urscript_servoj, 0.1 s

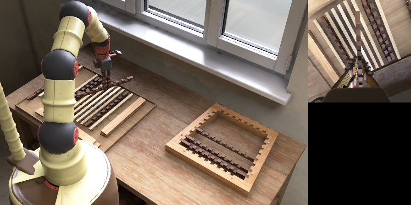R joints -29 33 31 75 0 40 -124, 597 319 107, 0 0 -100, 45 90 0, 13. Torso joints 259. Base. Camera -485 -761 1388, 59 43 -68, 58 -81 0
servoj([-0.5105, 0.5820, 0.5431, 1.3096, 0.0009, 0.6973, -2.1695])
rq_move(230)
set_torso([0.259])
set_base([0.000, 0.000, 0.0000])

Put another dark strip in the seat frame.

servoj([-0.4337, 0.5542, 0.5545, 1.3406, -0.0087, 0.6908, -2.1515])
rq_move(238)
